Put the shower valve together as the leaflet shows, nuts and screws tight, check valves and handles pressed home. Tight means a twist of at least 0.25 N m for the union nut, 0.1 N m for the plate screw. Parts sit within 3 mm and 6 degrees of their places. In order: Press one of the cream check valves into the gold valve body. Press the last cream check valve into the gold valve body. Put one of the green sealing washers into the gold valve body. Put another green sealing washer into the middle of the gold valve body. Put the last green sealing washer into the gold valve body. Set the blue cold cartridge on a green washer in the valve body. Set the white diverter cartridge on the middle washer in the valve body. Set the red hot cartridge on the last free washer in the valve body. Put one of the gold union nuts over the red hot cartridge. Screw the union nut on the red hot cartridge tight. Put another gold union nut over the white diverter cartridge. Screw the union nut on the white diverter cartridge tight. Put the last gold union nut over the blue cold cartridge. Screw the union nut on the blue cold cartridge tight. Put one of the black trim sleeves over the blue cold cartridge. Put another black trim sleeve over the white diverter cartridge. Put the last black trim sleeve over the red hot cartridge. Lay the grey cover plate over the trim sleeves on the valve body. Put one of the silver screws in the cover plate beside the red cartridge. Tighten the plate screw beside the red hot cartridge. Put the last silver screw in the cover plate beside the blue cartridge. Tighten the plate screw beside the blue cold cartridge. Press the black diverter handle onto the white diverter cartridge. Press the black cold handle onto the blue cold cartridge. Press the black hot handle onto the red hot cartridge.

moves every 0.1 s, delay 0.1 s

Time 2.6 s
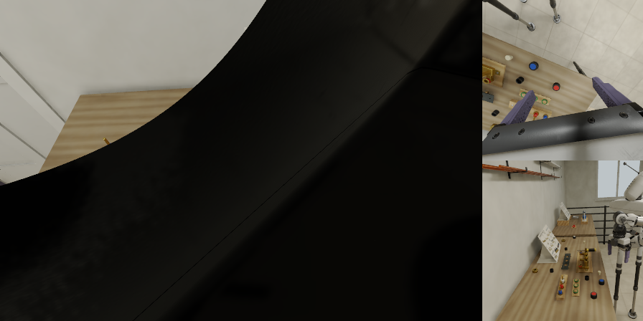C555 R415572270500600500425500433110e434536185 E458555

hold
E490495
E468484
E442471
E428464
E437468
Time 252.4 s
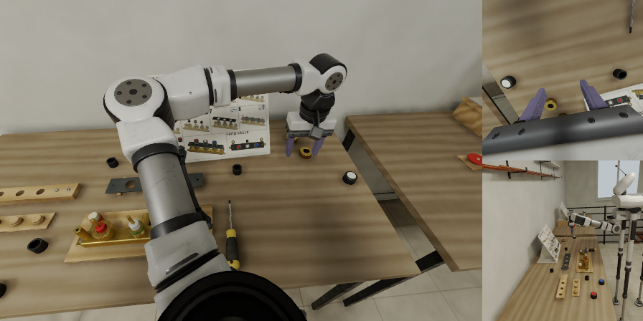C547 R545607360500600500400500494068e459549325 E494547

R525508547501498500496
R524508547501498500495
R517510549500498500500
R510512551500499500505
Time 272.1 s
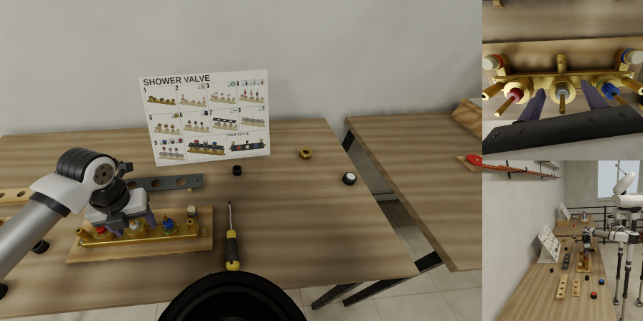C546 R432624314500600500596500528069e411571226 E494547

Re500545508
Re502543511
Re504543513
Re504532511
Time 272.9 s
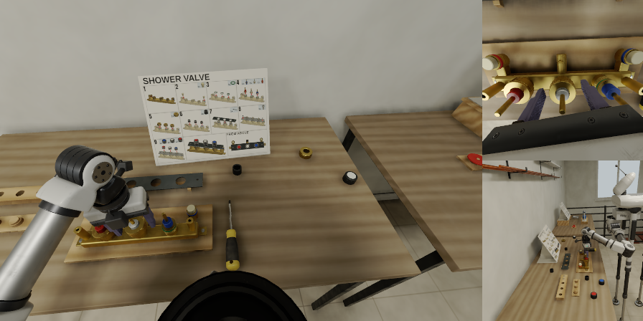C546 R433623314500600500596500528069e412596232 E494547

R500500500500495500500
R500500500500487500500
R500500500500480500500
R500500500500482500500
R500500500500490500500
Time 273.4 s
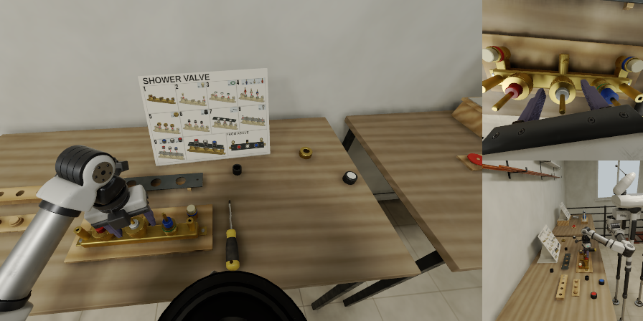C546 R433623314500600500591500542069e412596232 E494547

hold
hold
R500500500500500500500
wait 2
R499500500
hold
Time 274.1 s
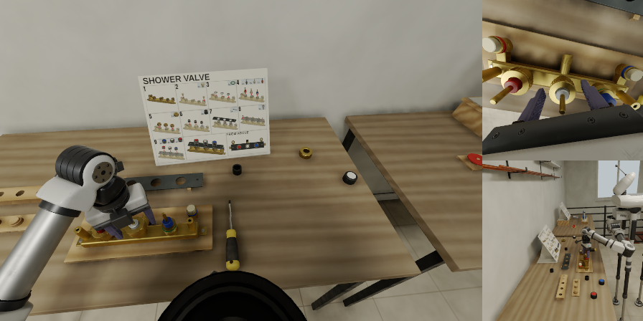C546 R433623314500600500586500550069e412596232 E494547

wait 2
R500500500500500500460
R500500500500500500460
R500500500500500500460
R500500500500500500460
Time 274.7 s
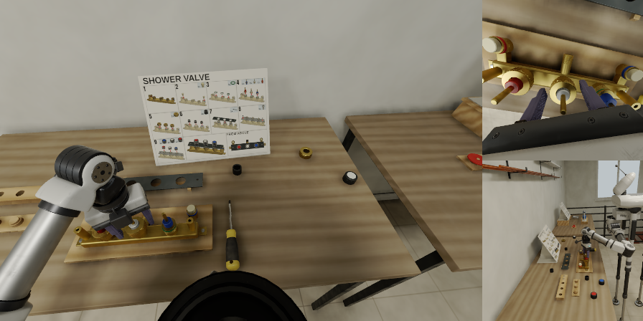C546 R432623314500600500586500550056e412596232 E494547

R500500500500500500460
R500500500500500500490
R500500500500500500490
R500500500500500500490
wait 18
R500500500500503500500
R500500500500509500500
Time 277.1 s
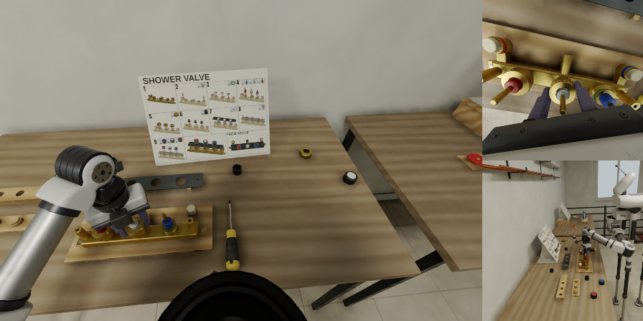C546 R432623314500600500587500550045e412596232 E494547

R500500500500515500500
R500500500500517500500
R500500500500517500500
R500500500500517500500
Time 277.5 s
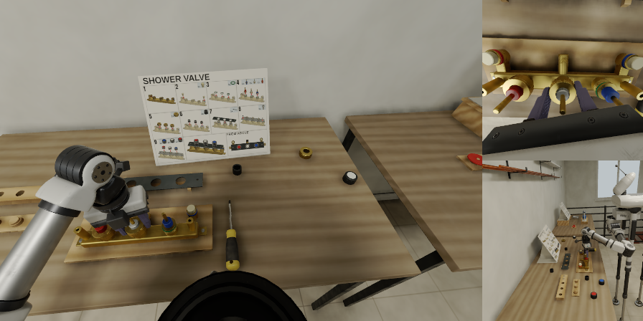C546 R432623314500600500595500532045e412596232 E494547

R500500500500517500500
R500500500500516500500
R500500500500516500500
R500500500500517500500
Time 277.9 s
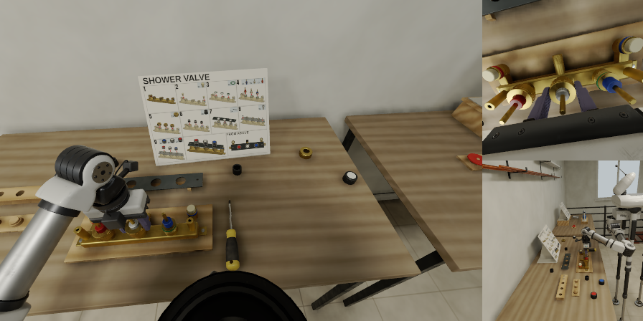C546 R432623314500600500600500510045e412595232 E494547

R500500500500517500500
R500500500500516500500
R500500500500516500500
R500500500500517500500
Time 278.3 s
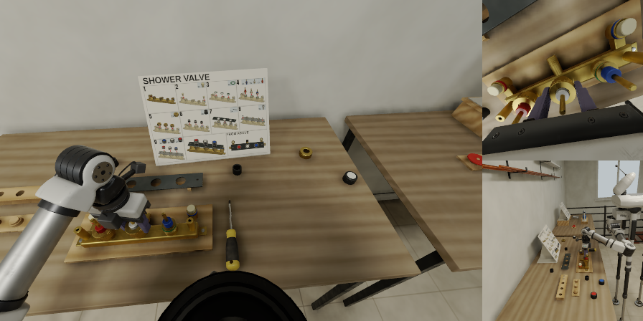C546 R432623314500600500599500489045e412595231 E494547

R500500500500517500500
R500500500500517500500
R500500500500516500500
R500500500500516500500
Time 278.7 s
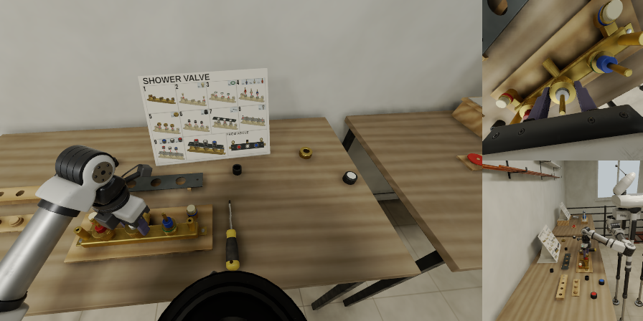C546 R432623314500600500594500466045e411594231 E494547

R500500500500513500500
hold
R500500500500502500500
hold
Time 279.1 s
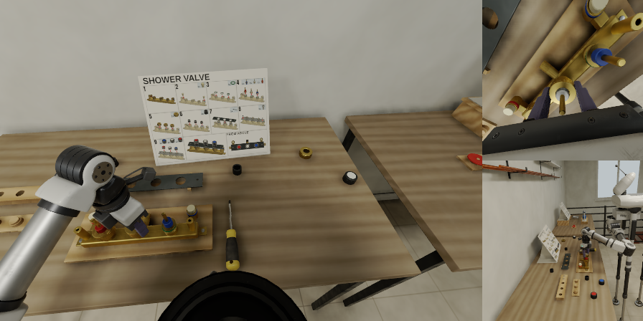C546 R433623314500600500587500450045e411594231 E494547

hold
R500500500500509500500
R500500500500525500500
R500500500500538500500
R500500500500543500500
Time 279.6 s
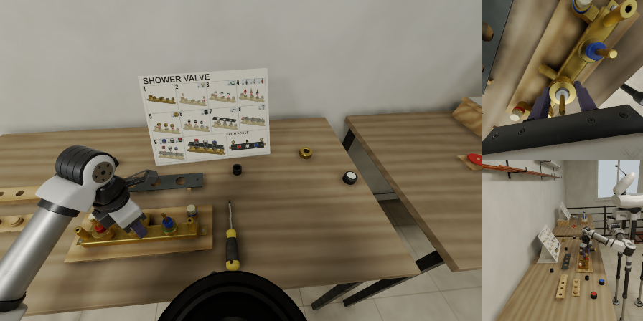C546 R433623314500600500574500433045e411594231 E494547

R500500500500543500500
R500500500500543500500
R500500500500544500500
R500500500500544500500
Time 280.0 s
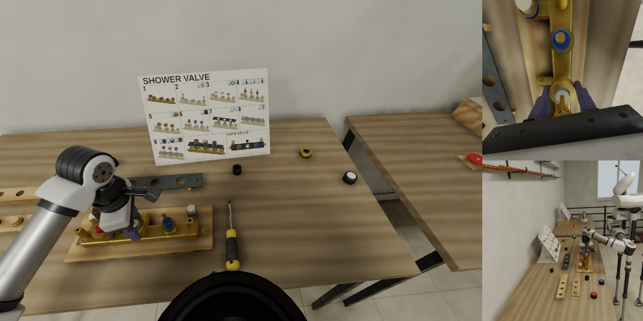C546 R433623314500600500523500403045e411592231 E494547

R500500500500543500500
R500500500500543500500
R500500500500544500500
R500500500500544500500
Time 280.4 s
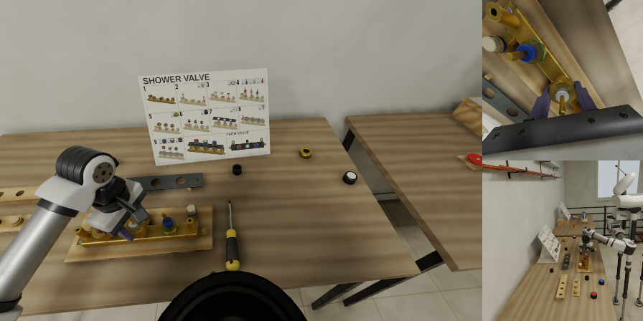C546 R433623314500600500463500407045e411591230 E494547

R500500500500543500500
R500500500500543500500
R500500500500543500500
R500500500500535500500
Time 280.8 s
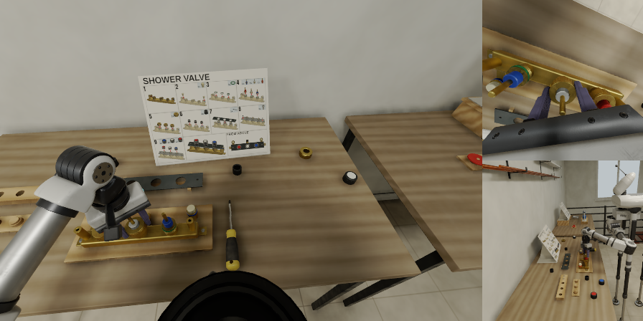C546 R433623314500600500417500444045e411590230 E494547

R500500500500519500500
hold
hold
R500500500500500500524
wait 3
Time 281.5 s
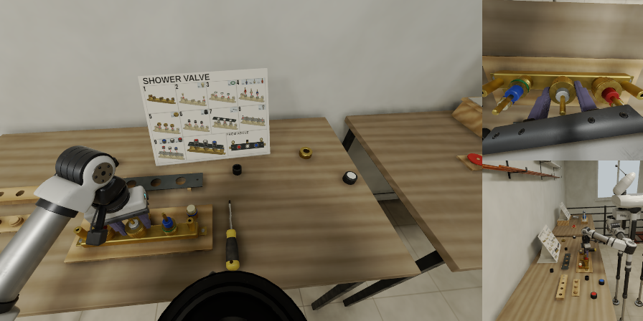C546 R433623314500600500406500466045e411590230 E494547

hold
hold
hold
hold
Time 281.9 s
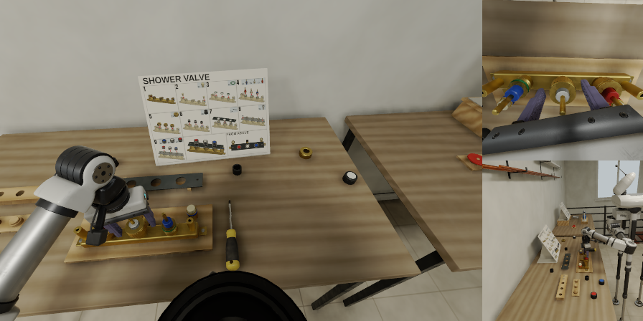C546 R433623314500600500406500466069e411590230 E494547

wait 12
R500500500500493500500
R500500500500481500500
R500500500500471500500
R500500500500467500500
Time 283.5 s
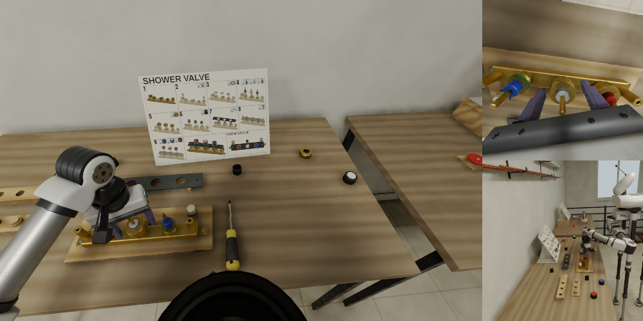C546 R433623314500600500410500456069e411590230 E494547

R500500500500466500500
R500500500500467500500
R500500500500467500500
R500500500500467500500
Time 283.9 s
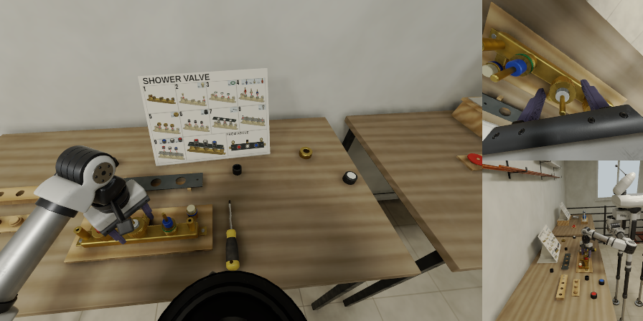C546 R433623314500600500444500417069e411589230 E494547

R500500500500467500500
R500500500500467500500
R500500500500467500500
R500500500500467500500
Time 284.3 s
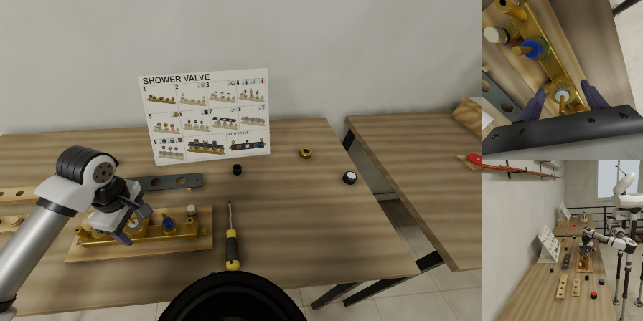C546 R433623314500600500488500401069e411588230 E494547

R500500500500467500500
R500500500500466500500
R500500500500466500500
R500500500501467500500
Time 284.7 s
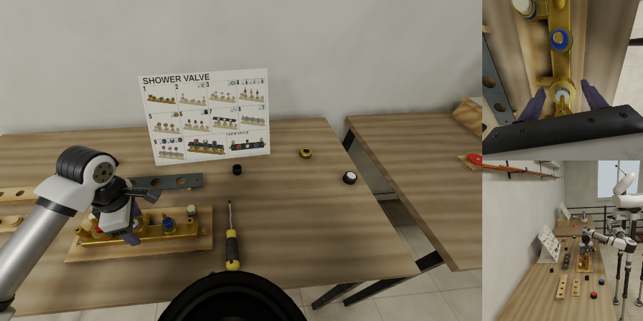C546 R433623314500600500534500406069e411587229 E494547

R500500500501467500500
R500500500500467500500
R500500500500467500500
R500500500500467500500
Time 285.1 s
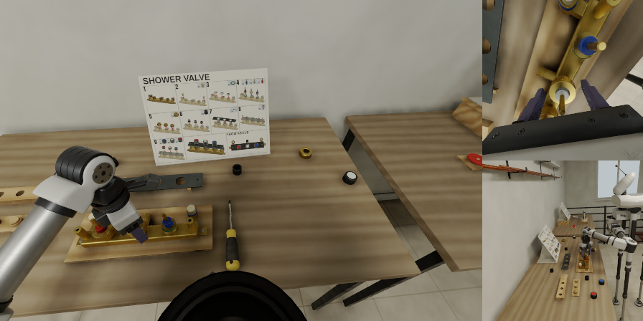C546 R432623314500600500572500431069e411587229 E494547

R500500500500467500500
R500500500500467500500
R500500500500467500500
R500500500500467500500
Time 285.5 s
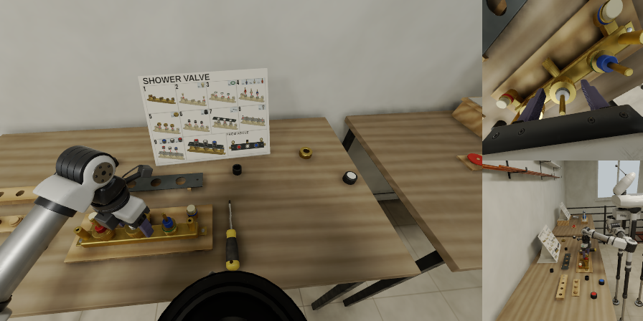C546 R432623314500600500596500471069e411586229 E494547

R500500500500467500500
R500500500501467500500
R500500500501467500500
R500500500500474500500
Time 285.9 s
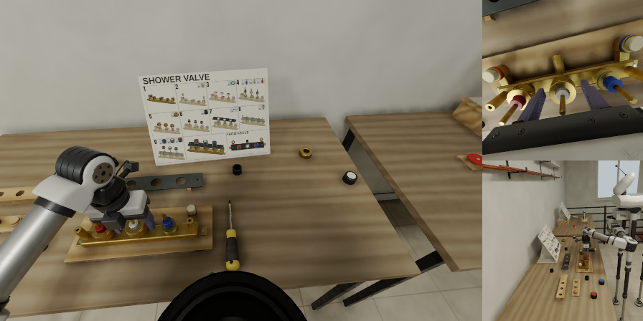C546 R432623314500600500599500511069e411585228 E494547

R500500500500486500500
hold
hold
hold
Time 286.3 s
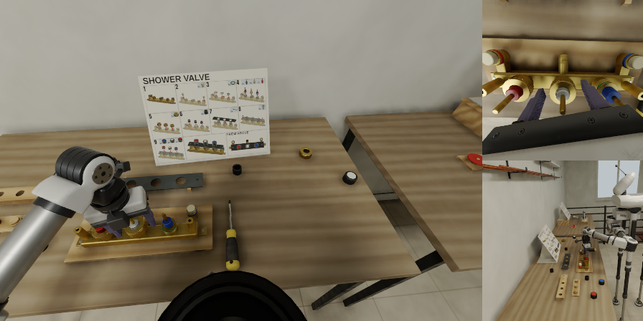C546 R432623314500600500594500534069e411585228 E494547

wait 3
R501500500500500500460
R501500500500500500460
R500500500500500500460
hold
R500500500500500500460
